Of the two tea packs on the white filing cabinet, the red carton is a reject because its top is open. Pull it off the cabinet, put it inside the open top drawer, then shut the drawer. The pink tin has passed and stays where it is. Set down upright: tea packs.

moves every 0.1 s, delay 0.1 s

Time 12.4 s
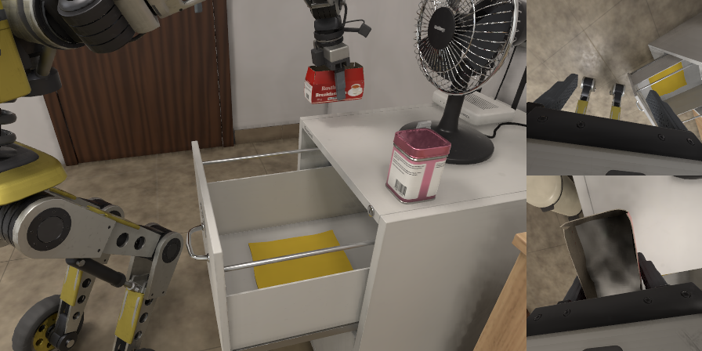C532 R546585484520598505526500403065e505499425 L445541524500600500586500449110e376504528

R487497474
R486497472
R485497470
R484497467
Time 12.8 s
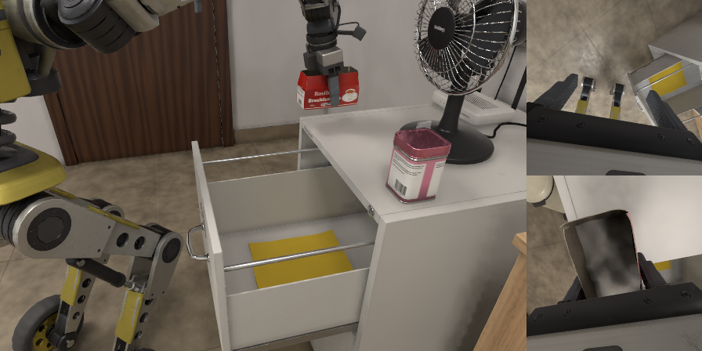C532 R540584472520598505526500403065e506495413 L445541524500600500586500449110e376504528

R483497465e495494464
R482499464e494496464
R481500464e493499463
R481500463e490500462
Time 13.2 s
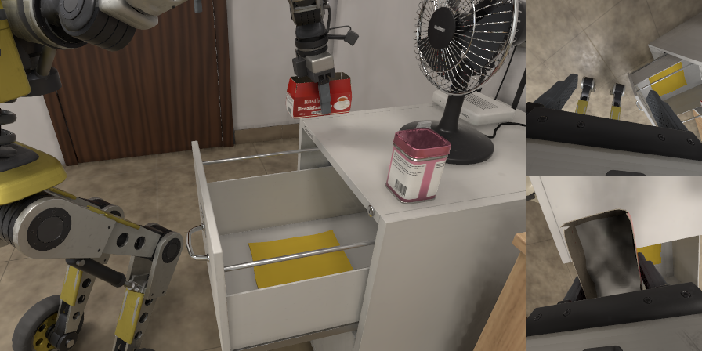C532 R533583457520598506526500403065e504493397 L445541524500600500586500449110e376504528

R481501461e486497464
R481504460e483491470
R481509460e482485479
R483516463e486486487
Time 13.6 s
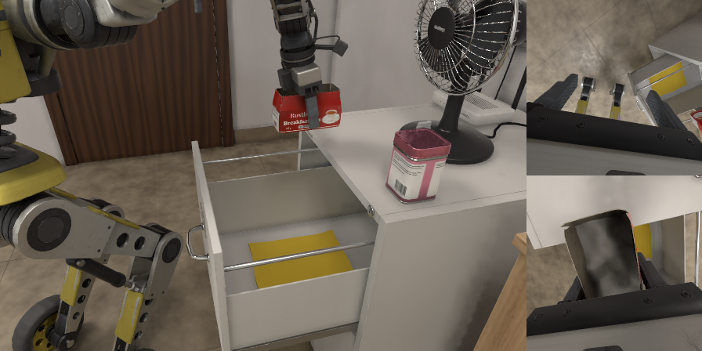C532 R525584440520598506526501403065e498491381 L445541524500600500586500449110e376505528

R485523467e492492493
R489531474
R492536480
R494540487
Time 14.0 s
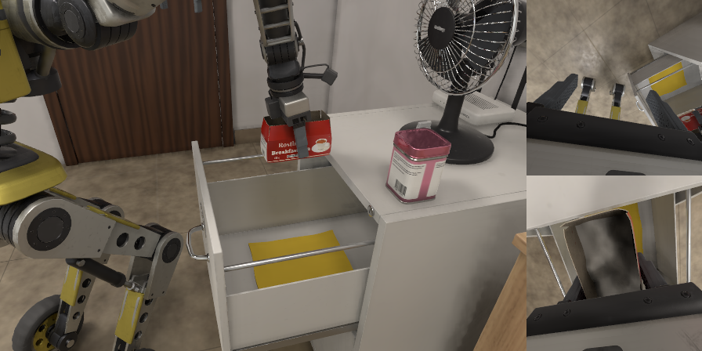C532 R519596428520598505526500403065e495488377 L445541524500600500586500449110e376504528

R497540492
R499541494
R500541496
R501540498
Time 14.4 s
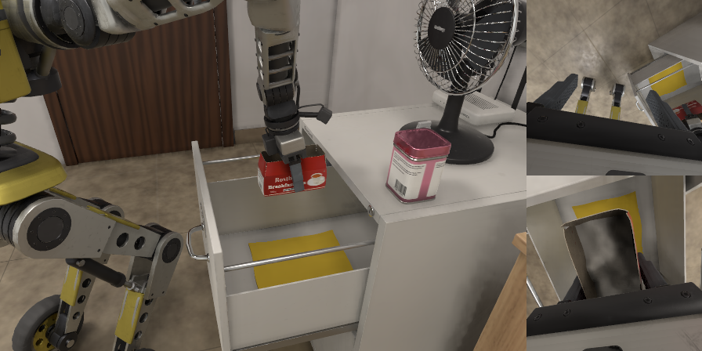C532 R518614424519598505525500403065e501502376 L445541524500600500586500449110e376504528

R502538498
R502536499
R502535500
R502533501
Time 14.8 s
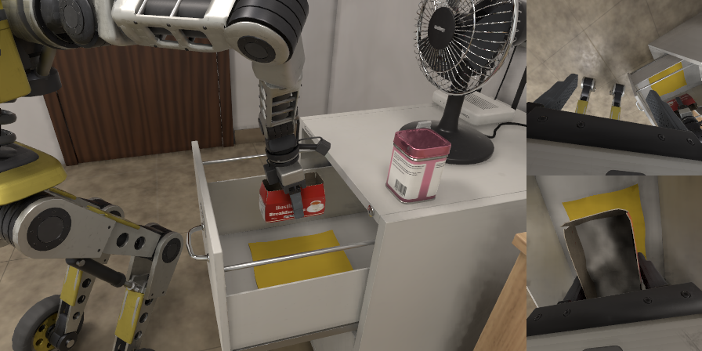C532 R518631423519598505525500403065e503520374 L445541524500600500586500449110e376504528

R501530501
R501527500
R501525500
R501522501
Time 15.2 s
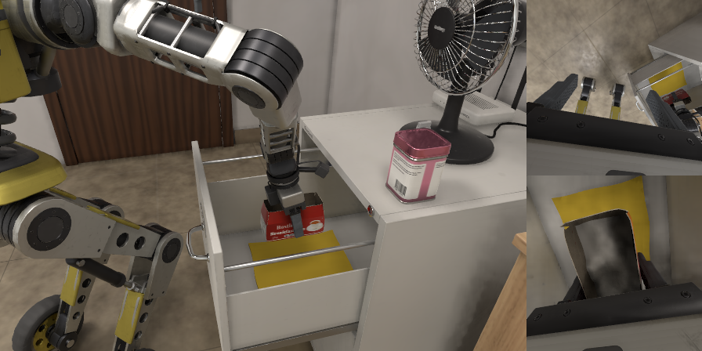C532 R519644423519598505525500403065e502535373 L445541524500600500586500449110e376504528

R501519502
R501516501
R501513500
R500507500
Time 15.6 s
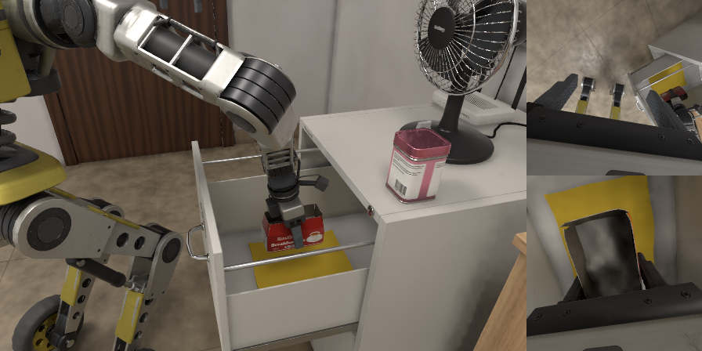C532 R520652424519598505525500403065e500545373 L445541524500600500586500449110e376504528

hold
hold
R501504500
R502509500
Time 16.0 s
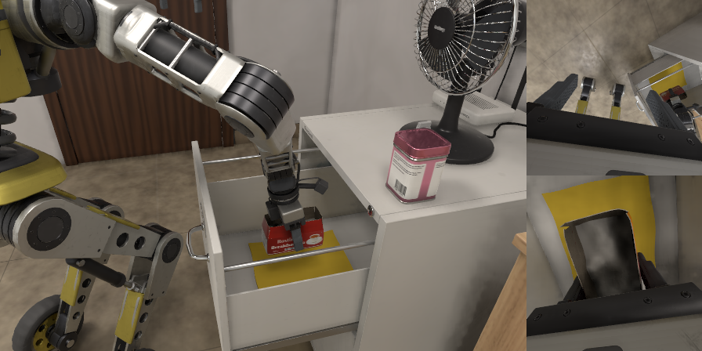C532 R520654424520598505526500403065e499547374 L445541524500600500586500449110e376504528

R502514501
R502517501
R502521500
R503523500
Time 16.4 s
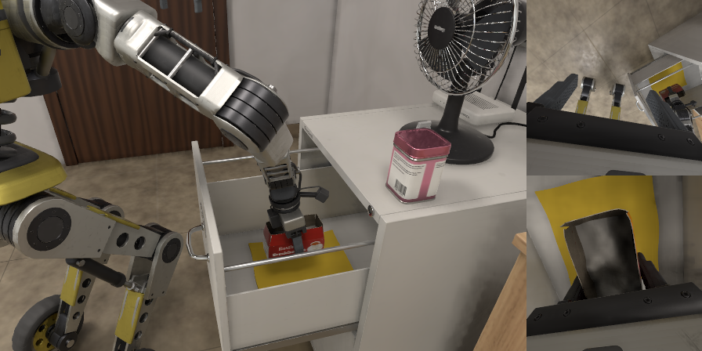C532 R520661424519598505525500403065e498552375 L445541524500600500586500449110e376504528

R503524501
R504525501
R503525500
R503524501
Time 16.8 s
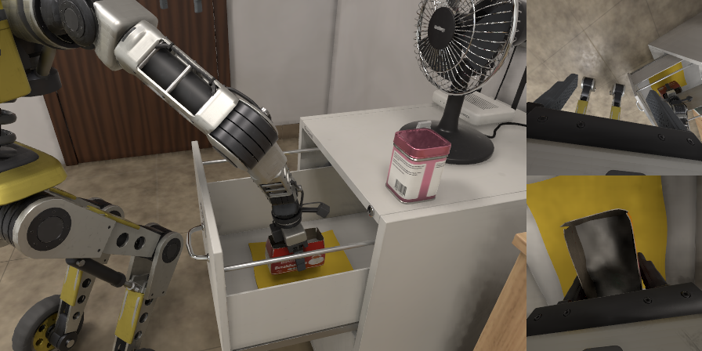C532 R522672424519598505526500403065e494562378 L445541524500600500586500449110e376504528

R503522501
R503519500
R503515500
R501512500
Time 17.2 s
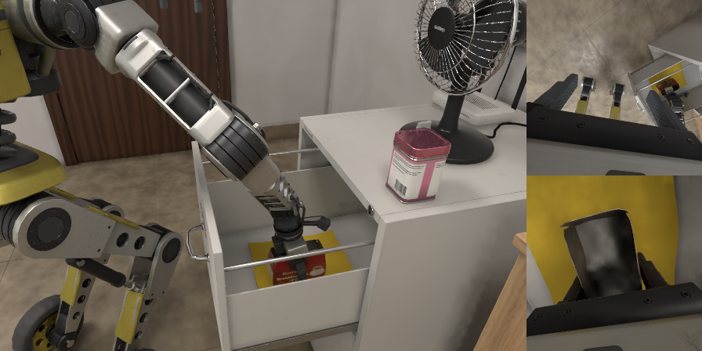C532 R523681425519598505526500403065e491570383 L445541524500600500586500449110e376504528

R500508501
R500505500
hold
hold
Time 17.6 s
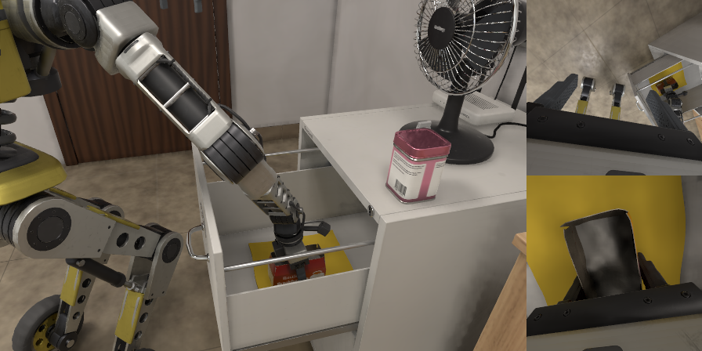C532 R523685425519598505526500403065e489573386 L445541524500600500586500449110e376504528

hold
R500500500
hold
R500501500
R501502500500500500536
R500502500
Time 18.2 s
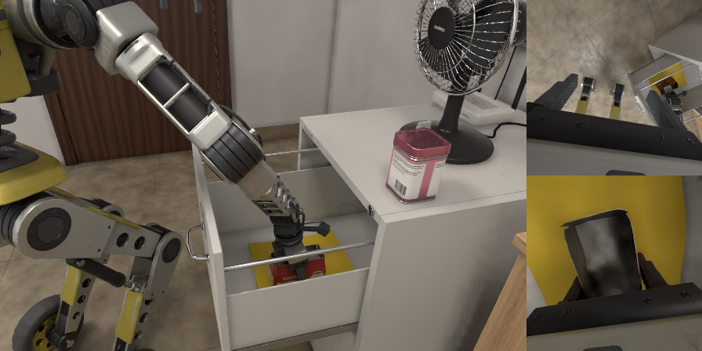C532 R523685425520598505525500403065e489573386 L445541524500600500586500449110e376504528

hold
hold
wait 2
R500499500 L500499500
R500494500e501493501 L500494500e500494500
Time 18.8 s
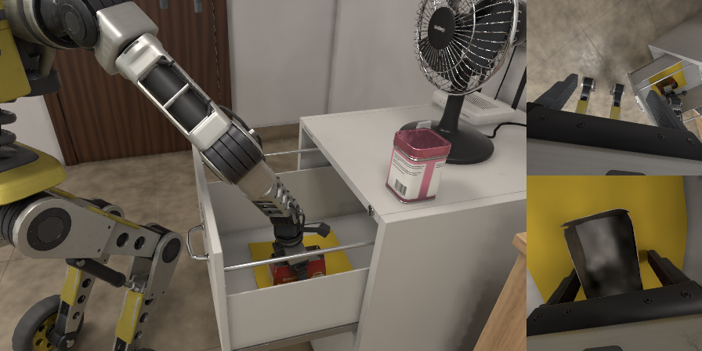C532 R523685425519598505526500403101e488574387 L445541524500600500586500449110e376504528

R501487500e501486501 L500487500e500486500
R501480500e500481500 L500480500e500481500
R500476500e501477497 L500476500e500478499
R500474500e502475496 L500475500e501477499
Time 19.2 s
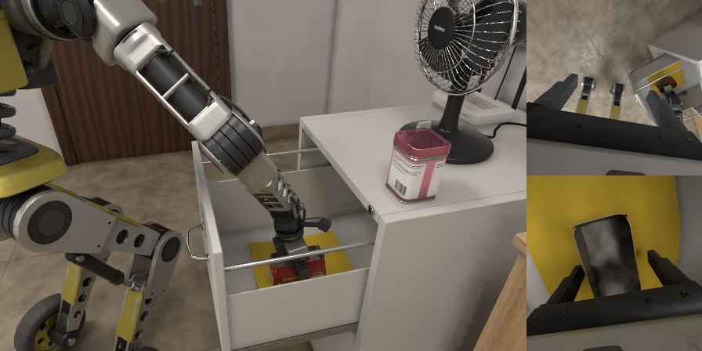C532 R524680425519598505525500403101e489568386 L445535524500600500586500449110e376499528

R500477499e501478498 L500477500e500479500
R499480500e500480500 L500479499e500479500
R499481500e500480501 L500481499e500480500
R500480500e500480501 L500480500e500480500
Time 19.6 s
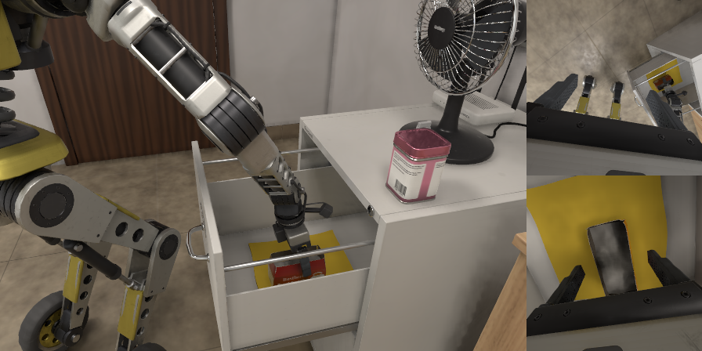C532 R524670425520598505525500403101e489558385 L445525524500600500586500449110e376490528

R500480500e499480501 L500480501e500480500
R500480500e499480500 L500479500e500479500
R500479500e500479500 L500479500e500479500
R500479500e500479500 L500479500e500479500
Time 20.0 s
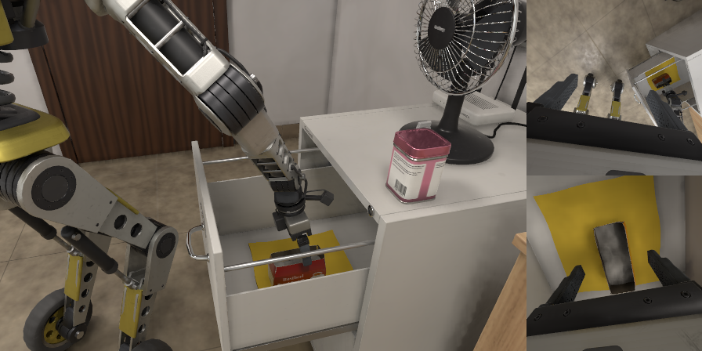C532 R523661425519598505526500403101e489550386 L445516524500600500586500449110e376481528

R500479500e500479500 L500480500e500479500
R500482500e499481502 L500482500e500480501
R500487500e498485505 L500487500e499483502
R500494501e498492504 L500494500
